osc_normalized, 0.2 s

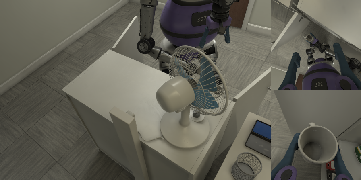R 452 32 586, 63 57 -53, 67 -74 0, 87. L 492 -63 1017, 0 0 -100, 0 -100 0, 100. Camera 1214 -428 1617, -66 -1 -75, 12 98 -13

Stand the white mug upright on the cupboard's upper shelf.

[0.071, -0.271, -0.102, 0.000, 0.004, -0.222, -0.24, 0.000, 0.000, 0.000, 0.000, 0.000, 0.000, -1.00]
